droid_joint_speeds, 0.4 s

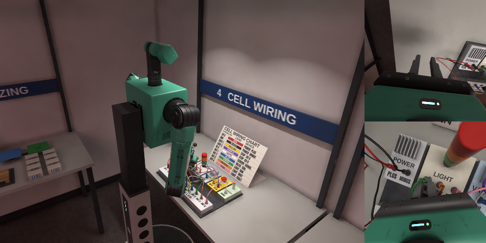R joints -9 -1 -48 99 -17 -64 18, 367 98 65, 44 26 -86, 51 -86 0, 12. L joints 74 75 -110 108 73 -58 39, 443 449 192, 0 0 -100, 0 -100 0, 27. Torso joints 879. Base. Camera -508 -1103 1089, 50 76 -42, 83 -55 -1

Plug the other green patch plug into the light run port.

[0.00, 0.00, 0.00, 0.02, 0.00, -0.02, 0.00, 0.76, 0.00, 0.00, 0.00, 0.01, 0.00, 0.00, 0.00, 0.76, 0.000, 0.000, 0.000, 0.000]
